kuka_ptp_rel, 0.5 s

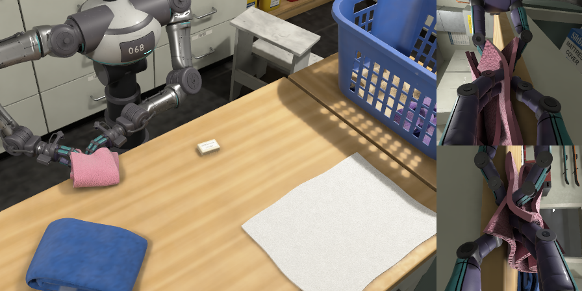R joints 31 100 93 116 -125 46 8, 270 -286 8, 79 60 -14, 11 8 99, 0, tips 0 -6 97, 8 3 98, -8 5 98. L joints 36 -8 107 82 -149 -18 2, 269 -252 6, 24 -96 -15, -3 14 -99, 2, tips 0 5 97, 8 -7 98, -8 -9 97. Torso joints 299. Camera 1234 -649 1076, -53 46 -71, 61 79 5

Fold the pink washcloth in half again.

R: PTP_REL {A1 -0.10, A2 -0.79, A3 -0.36, A4 -0.91, A5 -0.08, A6 0.40, A7 -0.21}
R: GRIP(26.2)
R: SET_thumb({thumb_x 0.0, thumb_y -32.2, thumb_z 10.2})
R: SET_index({index_x 0.0, index_y 31.4, index_z 7.2})
R: SET_middle({middle_x 0.0, middle_y 28.8, middle_z 7.0})
L: GRIP(0.0)
